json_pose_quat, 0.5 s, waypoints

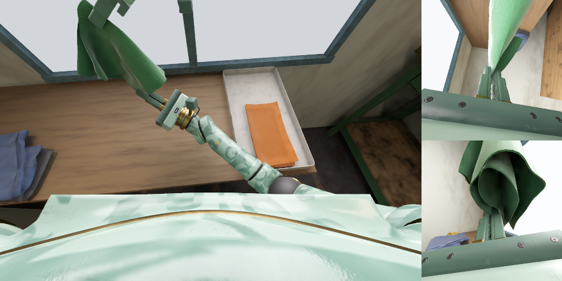R 430 193 1051, 34 83 43, 89 -44 15, 2. L 439 199 1231, 4 79 -61, -100 5 -1, 5. Base. Head 0 64. Camera 117 0 1385, 44 0 -90, 0 -100 0
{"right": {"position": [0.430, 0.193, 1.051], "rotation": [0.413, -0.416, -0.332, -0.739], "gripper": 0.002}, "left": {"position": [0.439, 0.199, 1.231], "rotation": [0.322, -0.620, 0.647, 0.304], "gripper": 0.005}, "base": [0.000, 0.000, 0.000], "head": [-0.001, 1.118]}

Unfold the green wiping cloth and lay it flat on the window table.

{"right": {"position": [0.432, 0.165, 1.056], "rotation": [0.434, -0.495, -0.416, -0.627]}, "left": {"position": [0.437, 0.215, 1.214], "rotation": [0.251, -0.651, 0.676, 0.238], "gripper": 0.004}}
